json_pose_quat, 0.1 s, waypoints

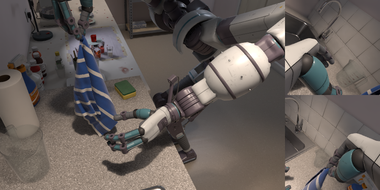R 642 476 548, -1 13 -99, 93 37 4, 0, tips 20 51 152, 31 65 155, 6 59 151. L 583 615 288, 88 -40 -26, -42 -91 -1, 70, tips 21 -13 153, 30 -103 155, 6 -104 154. Camera 650 1127 832, -22 -75 -63, -96 28 1
{"right": {"position": [0.642, 0.476, 0.548], "rotation": [0.040, -0.560, -0.826, -0.050], "gripper": 0.000, "thumb": [0.020, 0.051, 0.152], "index": [0.031, 0.065, 0.155], "middle": [0.006, 0.059, 0.151]}, "left": {"position": [0.583, 0.615, 0.288], "rotation": [0.127, 0.775, -0.174, 0.594], "gripper": 0.070, "thumb": [0.021, -0.013, 0.153], "index": [0.030, -0.103, 0.155], "middle": [0.006, -0.104, 0.154]}}

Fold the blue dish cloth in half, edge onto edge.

{"right": {"position": [0.642, 0.476, 0.540], "rotation": [0.040, -0.560, -0.826, -0.049], "thumb": [0.025, 0.081, 0.139], "index": [0.028, 0.042, 0.144], "middle": [0.007, 0.054, 0.149]}, "left": {"gripper": 0.071, "thumb": [0.021, -0.012, 0.153]}}
